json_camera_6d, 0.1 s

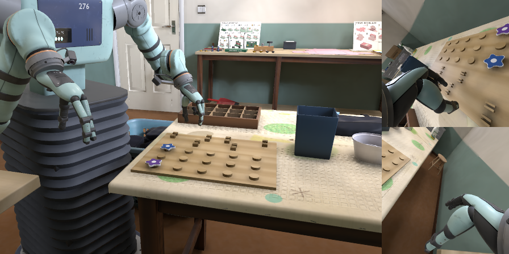R -218 6 578, 0 95 32, 77 21 -61, 81, tips 13 -10 103, 18 89 104, 3 89 105. L 8 -20 975, -1 95 32, -77 -21 60, 27, tips 12 -12 104, 13 -66 106, 6 -37 62. Base. Camera 364, 0 -95 -32
{"right": {"position": [-0.218, 0.006, 0.578], "rotation": [0.641, -0.249, 0.726, 0.768, 0.208, -0.606], "gripper": 0.081, "thumb": [0.013, -0.010, 0.103], "index": [0.018, 0.089, 0.104], "middle": [0.003, 0.089, 0.105]}, "left": {"position": [0.008, -0.020, 0.975], "rotation": [-0.633, 0.239, -0.736, -0.774, -0.205, 0.599], "gripper": 0.027, "thumb": [0.012, -0.012, 0.104], "index": [0.013, -0.066, 0.106], "middle": [0.006, -0.037, 0.062]}, "base": [0.000, 0.000, 0.000]}

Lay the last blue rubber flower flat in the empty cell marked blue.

{"right": {"position": [-0.218, 0.006, 0.578], "rotation": [0.641, -0.250, 0.726, 0.768, 0.207, -0.606], "gripper": 0.081, "thumb": [0.013, -0.010, 0.103], "index": [0.018, 0.089, 0.104], "middle": [0.003, 0.089, 0.105]}, "left": {"position": [-0.016, -0.008, 0.943], "rotation": [-0.598, 0.248, -0.762, -0.801, -0.190, 0.567], "gripper": 0.026, "thumb": [0.012, -0.012, 0.104], "index": [0.013, -0.066, 0.106], "middle": [0.006, -0.037, 0.062]}, "base": [0.000, 0.000, 0.000]}
